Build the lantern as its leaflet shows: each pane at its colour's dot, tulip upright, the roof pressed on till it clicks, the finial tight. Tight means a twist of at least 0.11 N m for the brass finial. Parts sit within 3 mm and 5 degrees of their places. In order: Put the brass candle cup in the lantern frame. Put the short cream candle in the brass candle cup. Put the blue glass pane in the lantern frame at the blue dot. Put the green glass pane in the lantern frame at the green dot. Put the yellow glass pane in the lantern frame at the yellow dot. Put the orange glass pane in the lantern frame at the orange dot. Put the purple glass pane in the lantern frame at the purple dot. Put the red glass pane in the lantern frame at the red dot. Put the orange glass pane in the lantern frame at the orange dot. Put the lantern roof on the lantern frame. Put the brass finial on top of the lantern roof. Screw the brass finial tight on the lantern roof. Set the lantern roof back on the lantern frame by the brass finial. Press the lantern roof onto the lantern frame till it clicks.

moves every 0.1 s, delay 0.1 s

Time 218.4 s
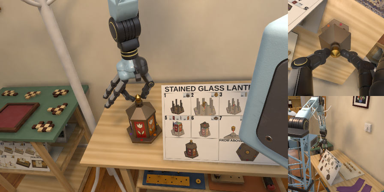C536 R483615410500600500403500477024t500473676i530623658m500521678r470625656e502437370

Rt500507499i500499500m500495498r500497503
R500501498500501500500t500511497i500496503m500490496r500493506
R500501498500510500500t500514495i500494505m500483493r500493506
R499501498500521500500t500516494i500494505m500478491r500492506
R499501499501535500500i500495503r500492506
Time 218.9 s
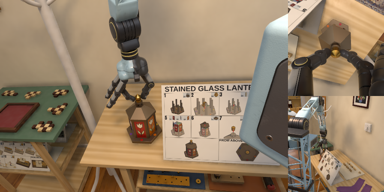C536 R483615410500600500401500486020t500476675i530615665m500519677r470619662e502437370

R499500499501546500500i500496503r500492506
R500500499500553500500i500497502r500492505
R500500499500555500500m500478491r500492505
R500500499500553500500r500492505
R500501498500548500500i500499501r500492505e487511492
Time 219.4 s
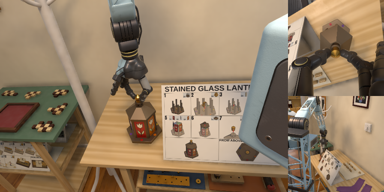C536 R483615410499600500425499566020t500476675i530609670m500519677r470607670e495438365

R500501498500539500500i500497502r500492505
R500501498500530499500i500498501r500494503
R500501498500525499500
R500501498500523500500
R500501498500522500500i500505497r500498500
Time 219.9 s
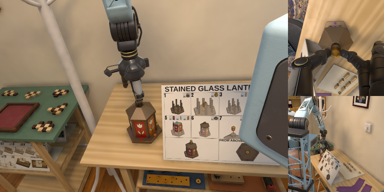C536 R483615410500600500477500597020t500476675i530603674m500519677r470597675e487441357

R501501498500522500500
R501501497500523500500r500498501
R501501497500523500500
R501500497500522500500
R501500497500522500500
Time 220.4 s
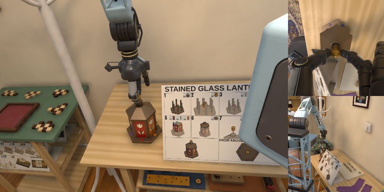C536 R483615410500600500517500599020t500477675i530608670m500520677r470595676e484442354

R501500497500523500500
R501500497500523500500
R500500497500523500500e494513498
R501500497500523500500
R501501496499518499500
